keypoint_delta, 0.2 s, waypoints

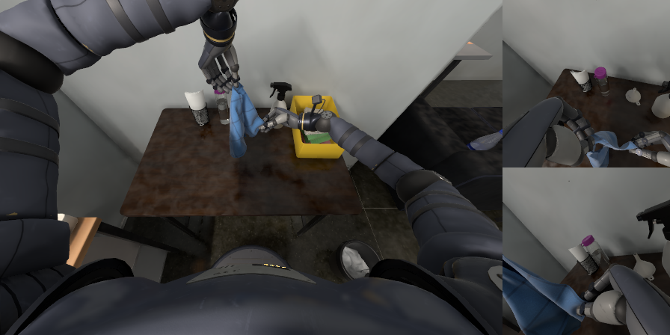R 38 441 466, -89 30 -34, -36 0 93, 0, tips 15 41 126, 22 51 126, 4 49 127, -13 47 121, -27 49 109. L -46 262 441, 35 94 1, 70 -25 -67, 0, tips 16 -43 122, 20 -57 125, 4 -55 124, -13 -52 121, -27 -54 109. Base. Head 0 57. Camera 1301, 0 84 54, 100 0 0

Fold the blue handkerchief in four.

R502481495509520499508520499t502519494i498490496m501495497r500500500l500501500 L499503499489504493492503497t501493497i500507497m500501499r500499500l500499500
